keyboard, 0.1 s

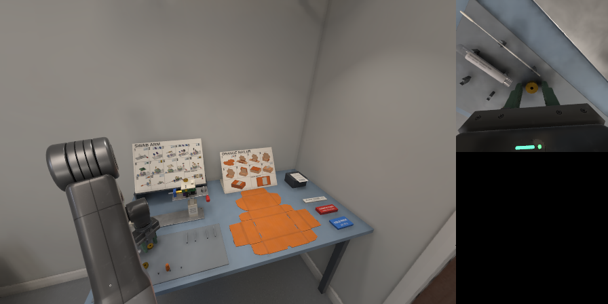R -367 692 483, 0 100 1, 51 -1 86, 40. Camera 707, 0 40 92, 100 0 0

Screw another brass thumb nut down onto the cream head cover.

> q1 x40
